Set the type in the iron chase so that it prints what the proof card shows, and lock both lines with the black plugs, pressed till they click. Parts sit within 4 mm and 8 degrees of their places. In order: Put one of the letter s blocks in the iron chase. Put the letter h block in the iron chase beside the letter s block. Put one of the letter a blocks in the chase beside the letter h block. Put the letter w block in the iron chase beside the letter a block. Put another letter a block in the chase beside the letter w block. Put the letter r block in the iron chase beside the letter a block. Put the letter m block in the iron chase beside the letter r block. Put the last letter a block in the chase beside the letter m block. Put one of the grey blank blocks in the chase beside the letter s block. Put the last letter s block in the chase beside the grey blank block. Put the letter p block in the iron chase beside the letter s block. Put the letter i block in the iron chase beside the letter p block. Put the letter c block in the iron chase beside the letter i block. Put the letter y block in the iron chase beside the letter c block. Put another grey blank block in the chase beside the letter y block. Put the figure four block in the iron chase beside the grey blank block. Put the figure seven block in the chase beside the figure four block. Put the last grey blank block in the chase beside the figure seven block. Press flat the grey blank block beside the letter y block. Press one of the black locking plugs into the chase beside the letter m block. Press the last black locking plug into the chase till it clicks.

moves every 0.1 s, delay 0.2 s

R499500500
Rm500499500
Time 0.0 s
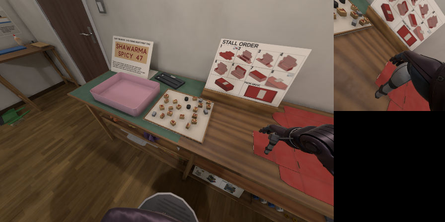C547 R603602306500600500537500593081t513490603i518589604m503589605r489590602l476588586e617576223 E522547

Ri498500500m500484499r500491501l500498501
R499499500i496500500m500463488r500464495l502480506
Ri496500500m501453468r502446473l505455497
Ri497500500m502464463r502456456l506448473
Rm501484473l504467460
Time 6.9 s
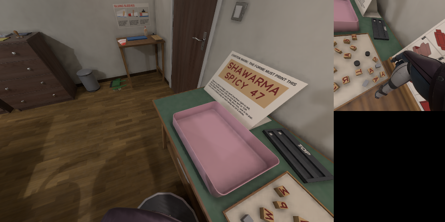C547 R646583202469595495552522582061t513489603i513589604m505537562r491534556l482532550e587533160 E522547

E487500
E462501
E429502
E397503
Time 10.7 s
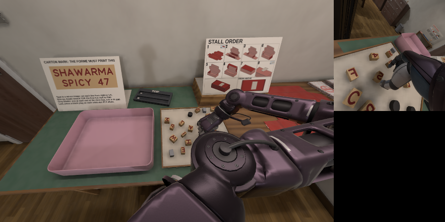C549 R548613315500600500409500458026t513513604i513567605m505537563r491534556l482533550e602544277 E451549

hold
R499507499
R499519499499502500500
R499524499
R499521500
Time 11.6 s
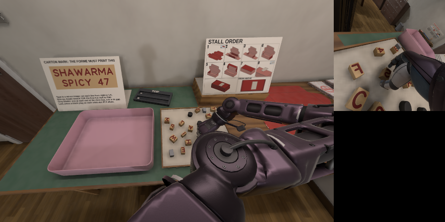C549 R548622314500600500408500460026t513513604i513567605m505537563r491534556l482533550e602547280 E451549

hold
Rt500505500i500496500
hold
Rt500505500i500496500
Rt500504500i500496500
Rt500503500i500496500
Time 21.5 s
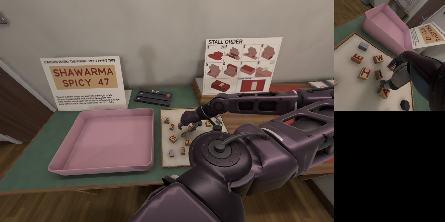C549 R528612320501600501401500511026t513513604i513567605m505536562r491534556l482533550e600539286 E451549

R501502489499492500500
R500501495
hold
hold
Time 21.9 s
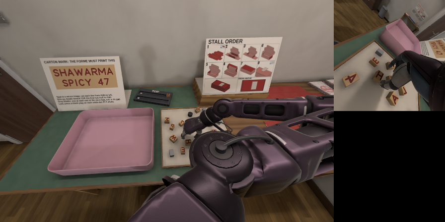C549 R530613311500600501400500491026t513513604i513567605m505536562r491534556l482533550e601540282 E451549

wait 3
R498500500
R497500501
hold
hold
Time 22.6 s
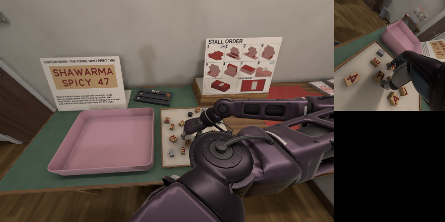C549 R530613311500600500401500490026t513513604i513567605m505536562r491534556l482533550e601540282 E451549

hold
R498513499
R497526500500501500500
R497527500
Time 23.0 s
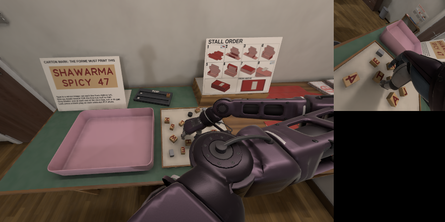C549 R529613311500600500401500490026t513513604i513567605m505536562r491534556l482533550e601540282 E451549

R498519500
hold
R499503499
hold
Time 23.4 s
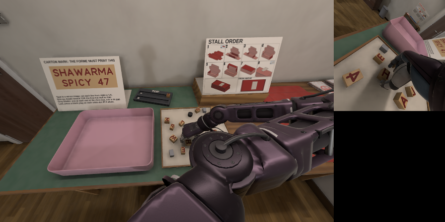C549 R529622311500600500400500491026t513513604i513567605m505536562r491534556l482533550e600542287 E451549

hold
hold
Rt500505500i500495500
hold
Ri500495500
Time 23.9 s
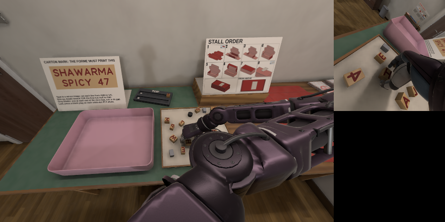C549 R529622311500600500400500491026t513513604i513567605m505536562r491534556l482533550e599542288 E451549

Rt500503500i500495500
Rt500503500i500495500
Ri500495500
Rt500503500i500495500
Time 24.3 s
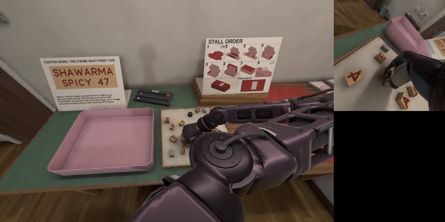C549 R529622311500600500400500491018t513518604i513560605m505536562r491534556l482533550e599542288 E451549

Ri500497500
R498492500t500505499i501494498r500500499
R498478500t501511497i502488496m500500498r500500497l500500498
R498472501500501500500t501517495i502483494m500500497
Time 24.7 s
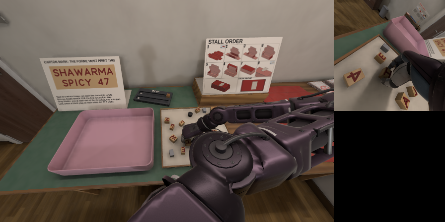C549 R529622311500600500400500491015t513519604i513557606m505536562r491534556l482533550e599542288 E451549

R498477502500502500500l501500498
R496486509500506501500t501517495i502484495m500500497r500500498l501501498e501501495
R493493518499511501500t501517496m500500497r500500498
R489498529500518502500r500500498l500500498
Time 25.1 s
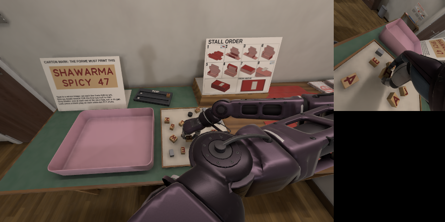C549 R529613312500600500400500493013t513520604i512556605m505536560r491534553l482533548e600539284 E451549

R486501538500524503500m500500497r500500498l500500498
R484501546501529503500e491500527
R482500549502533503500m500500497r500501498l500500498e491509527
R480499552502535504500e494524524
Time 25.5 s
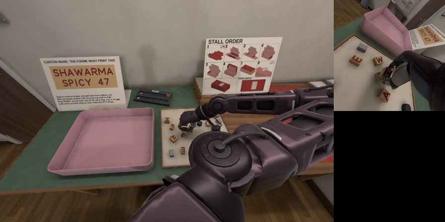C549 R525612324497600500402497519013t513521604i512556605m505536556r491534550l482534545e599539288 E451549

R480498554503535504500e492535525
R481499555504535503500m500501499r500501498l500501499
R481499555504535503500
R480500556505536503500
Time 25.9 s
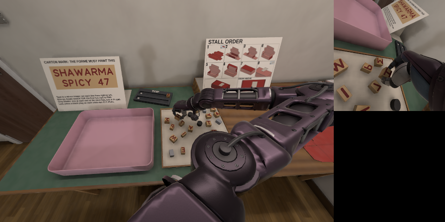C549 R517612345493600504421492561013t513521604i512556605m505536554r492535549l482533544e596547299 E451549

R480500557505536502500
R480499558505536501500
R479499556505535501500
R479499553506534500500
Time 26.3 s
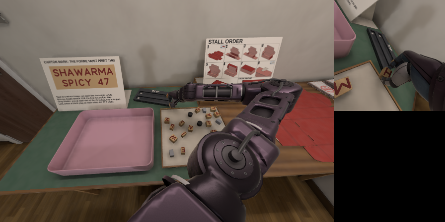C549 R510613367494599512459487590013t513521604i512556605m505537553r492536547l482534543e586555314 E451549

R480499549505532499500
R483501541505527499500
R487504532504522499500e456496523
R492506522503515499500e466497515
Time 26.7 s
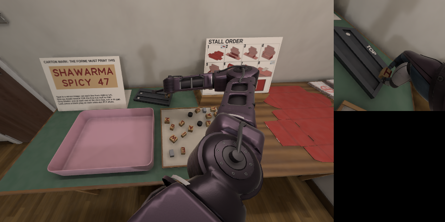C549 R502613390501598519505481598013t513521604i512556605m505537553r492536547l482534543e561552334 E451549

R495505514502510500500
R497503506501505500500
R499501501
hold
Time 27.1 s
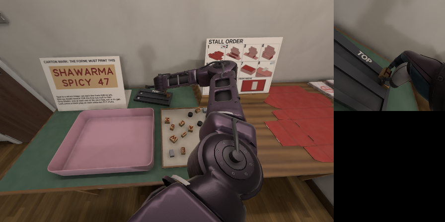C549 R500615396504598521520478596013t513521604i512556605m505537553r492536547l482534543e552552338 E451549

R500500499
hold
R500501499
R500506498
R500512496
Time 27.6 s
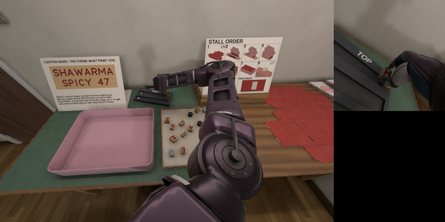C549 R499615397505598521521478595013t513521604i512556605m505537553r492536547l482534543e550552338 E451549

R500513496501501499500
R500510497
R499505497
R500502496499500501500
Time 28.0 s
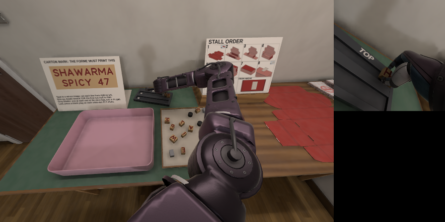C549 R500619396505598522521478595013t513521604i512556605m505537553r492536547l482534543e550553339 E451549

R501501498492500502500
R502502501486500503500
R501502503484500504500
R501502503486500504500
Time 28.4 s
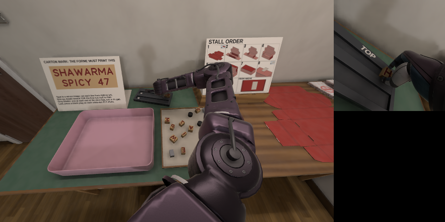C549 R500621395504599516522484596013t513522604i512557605m505537553r492536547l482534543e549553339 E451549

R503501501
R505501499497499501500
R504500499
hold
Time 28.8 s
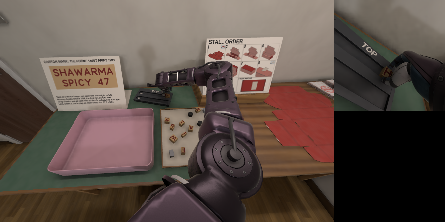C549 R500622396500600501522499598013t513522604i512557605m505537553r492536547l482534543e549553339 E451549

R501500499
hold
hold
R501499499t500508498i502491498
Rt499500500i500499500
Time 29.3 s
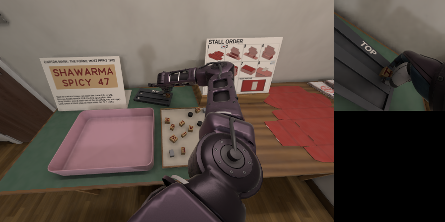C549 R501622396500600500521500598013t514522604i512557605m505537553r492536547l482534543e550553338 E451549

Rt500498500i500502500
Rt500496500i499504500
R500498500t500494500i500507500m500499502r500500501l500500501
R500495500t499494500m500500505r500499504l500499503
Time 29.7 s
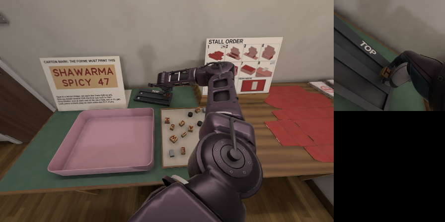C549 R502622396500600500521500598016t514519604i512559605m505537553r492536547l482534543e550553338 E451549

R499484500t499496500m500499506r500499503
R499475499m500500505r500499505l501499505
R500475498500499500500m500500504r500499504
R503483496500497500500m500500503r500499504l501499503
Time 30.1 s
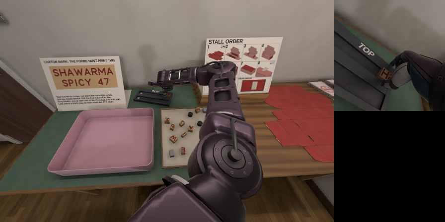C549 R502618396500600500521500598024t513514604i512565605m505536558r492535551l481533546e551552338 E451549

R509492491500491500500r500500502l500500501
R515496486500485500500l500500501
R524498481500478500500m500500501r500500501
R530498478500473500500
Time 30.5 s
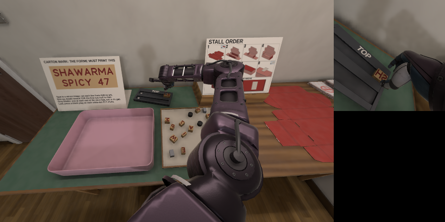C549 R504613394500600500513500599025t513513604i512565605m505536562r492534555l482533549e556551336 E451549

R536499474500468500500
R538499471499465500500e551512457
R539499470499463500500
R538498471499463500500
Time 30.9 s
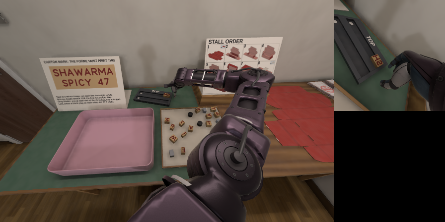C549 R516612385500600500475500597025t513513604i513565605m505536562r492534556l482533550e573553326 E451549

R539496472500464500500
R539494471500464500500e525506463
R540491470500463500500e519511467
R540491470499463500500e514513472
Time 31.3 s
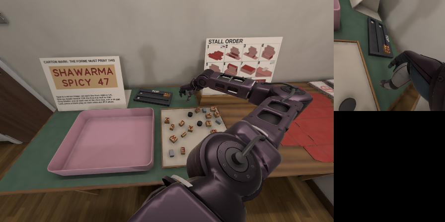C549 R534611373501600500428500569025t513513604i513565605m505536563r492534556l482533550e592557306 E451549

R540499470499463501500e509512479
R538508471499464501500e505512486
R535511473499466500500e503502493
R532509476499469500500e502491499
